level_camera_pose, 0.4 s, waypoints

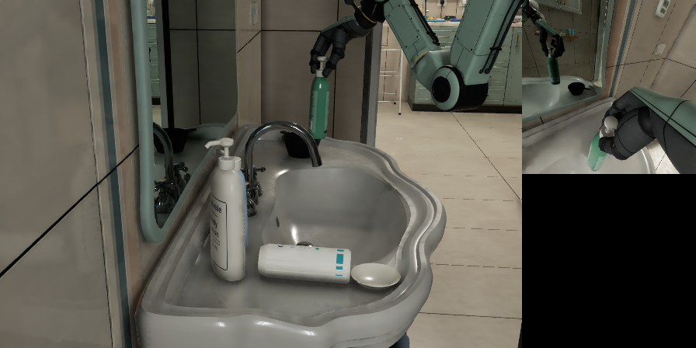R 166 272 1639, -36 91 -20, -47 1 88, 21, tips 19 36 149, 30 76 150, 8 77 150, -14 52 67. Camera 548, 0 33 94, 100 0 0
R541568660464591480453501588021t500500500i500500500m500500500r500500500

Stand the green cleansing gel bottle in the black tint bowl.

R534567681460591492480500598007t503514497i499493498m500492497r500499500
